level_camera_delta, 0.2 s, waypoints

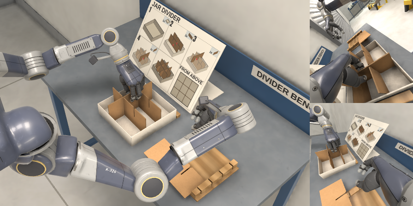R 137 918 805, -52 85 9, 18 1 98, 23, tips 15 28 124, 24 66 126, 6 66 125, -10 40 66, -21 39 59. L -85 993 1003, 5 100 -5, -66 7 75, 13, tips 15 -33 125, 24 -61 126, 7 -61 125, -10 -41 64, -21 -39 59. Base. Camera 1074, 0 72 70, 100 0 0

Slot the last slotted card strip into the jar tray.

R498500498501502499495t501504499i500498499m500499500r500500500l500500500 L500496500500500500506t500504500i500496500m500496500r500500501l500500500 B500500500
